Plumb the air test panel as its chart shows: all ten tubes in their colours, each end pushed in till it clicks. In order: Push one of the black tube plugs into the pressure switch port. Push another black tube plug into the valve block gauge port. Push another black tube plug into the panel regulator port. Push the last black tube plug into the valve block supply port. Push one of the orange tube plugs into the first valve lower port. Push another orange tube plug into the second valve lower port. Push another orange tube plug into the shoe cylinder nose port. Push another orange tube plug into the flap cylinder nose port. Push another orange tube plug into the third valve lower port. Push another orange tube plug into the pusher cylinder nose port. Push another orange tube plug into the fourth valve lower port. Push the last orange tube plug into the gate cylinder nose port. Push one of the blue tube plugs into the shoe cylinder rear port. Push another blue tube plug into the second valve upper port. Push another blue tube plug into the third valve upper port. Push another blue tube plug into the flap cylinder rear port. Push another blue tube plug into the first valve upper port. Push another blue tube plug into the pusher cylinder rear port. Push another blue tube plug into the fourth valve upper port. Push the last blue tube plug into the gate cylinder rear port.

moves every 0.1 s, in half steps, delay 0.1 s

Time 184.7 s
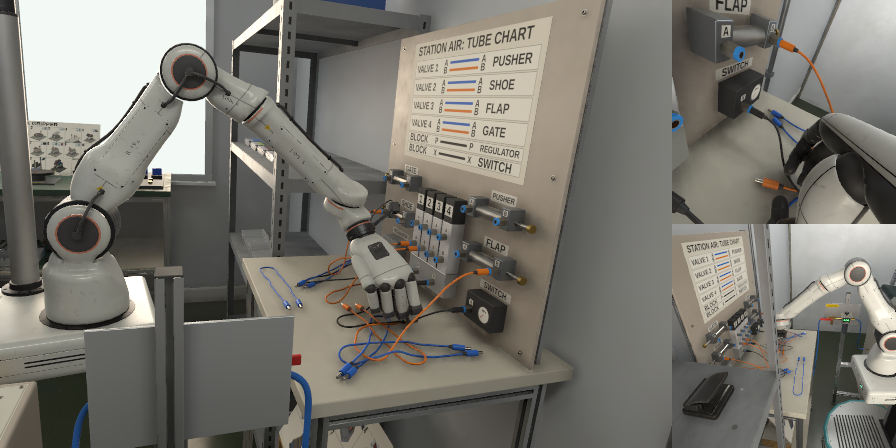C514 R544609488525596511540500408017t524539654i524594656m509561605r486557594l470556584e430488483

R502500499500496500500t500505500i500496500
R504502500498492501500i500496501
R506504500498490501500i500496501
R506504500500490500500t500501499i500498499r500500499
R506502500501490497500t500497500i500499499r499500500
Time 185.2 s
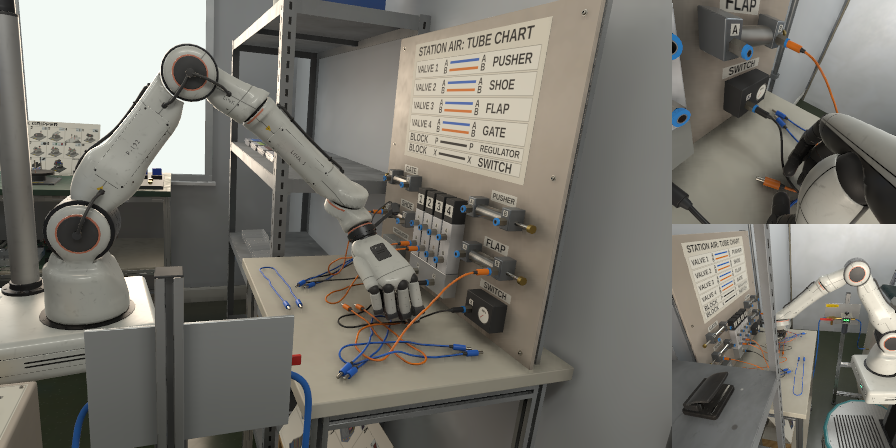C514 R545610488524596512545500411011t524544654i525590657m509561605r486557594l470556584e430488483

R506502500499490498500t500498500i500498499
R504504500500494500500t501504499i501494498m500500497r500500498l500500498
R502506499t500501500i500501500m500501500r501500500l500500501
R499504498t500501501i500502501r500500501l500500501
R497504499
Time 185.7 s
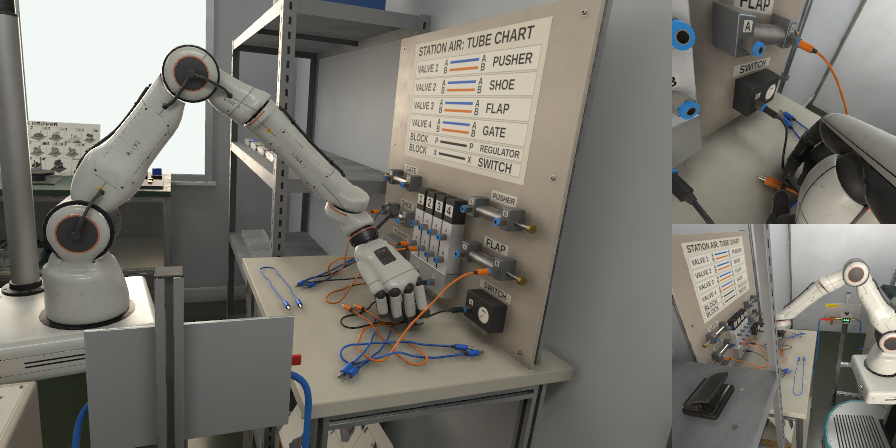C514 R547611488524596513550500413009t524544654i525588655m509562604r486557593l470555584e431488482

R496504501i500500502m500500501
R494502507i499500501
R492500507
R492498507
R492500507i500498500
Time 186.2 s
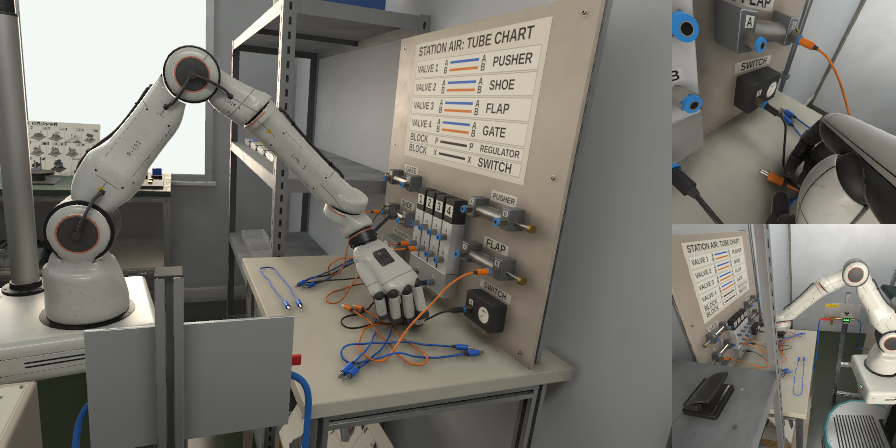C514 R546612489524596513550500413011t524544655i524591657m509562605r486557594l470556585e431488483

R491500510
R497498499
Ri500497499
Ri500497499
hold
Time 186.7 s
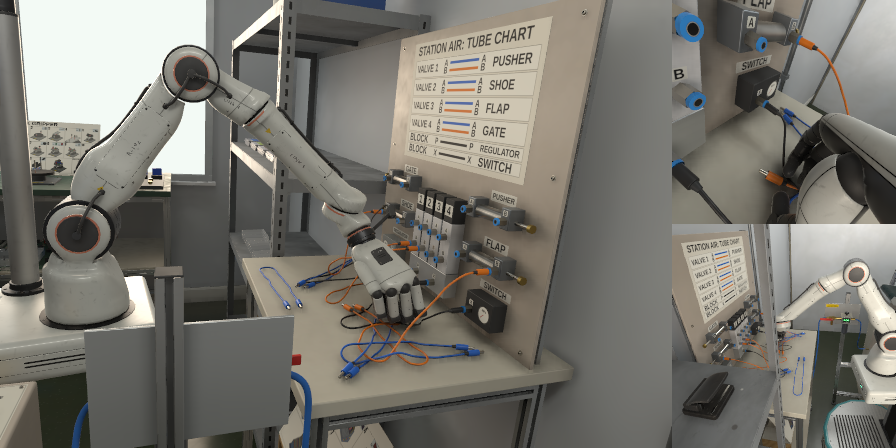C514 R546612490524596513550500413010t524544655i525590657m509562605r486557594l470556585e431488483

hold
Ri500498499
hold
R498496501i500498499
R498494501i500498499
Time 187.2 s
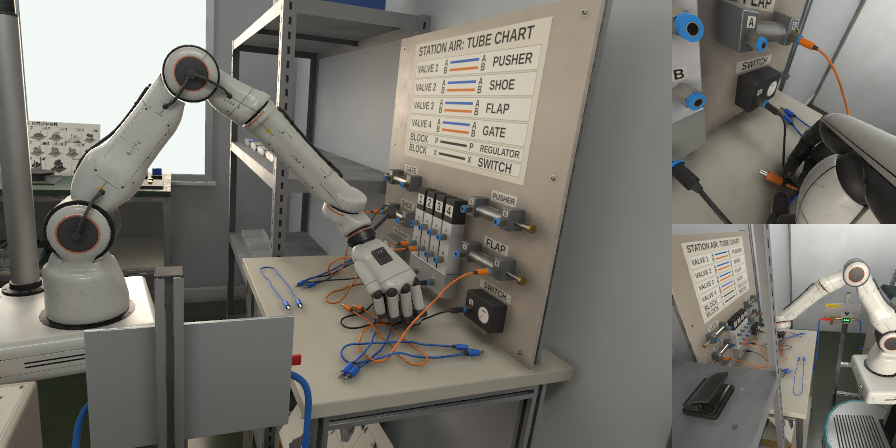C514 R546612490524596513550500413010t524544655i525589657m509562605r486557594l470556585e431488483

R505494502
R515494505
R515496505
hold
R500498500
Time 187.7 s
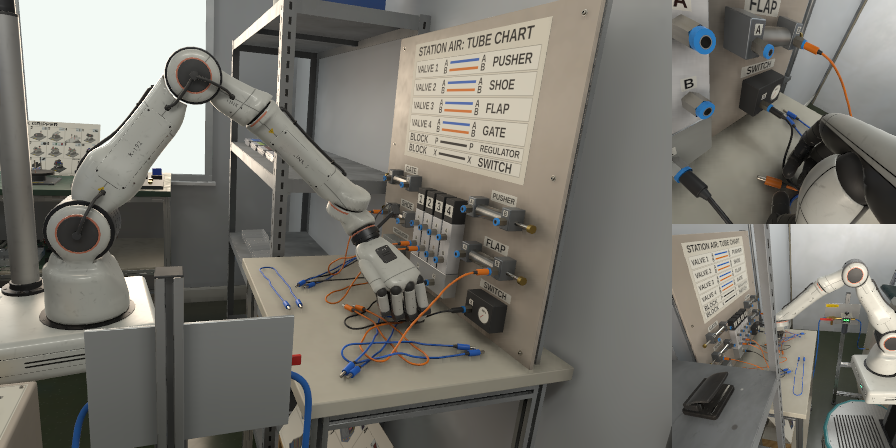C514 R548611491523596513550500413009t524544655i525588656m509562605r486557594l470556585e432489484

Ri500500501
hold
hold
hold
R499500498i499501500
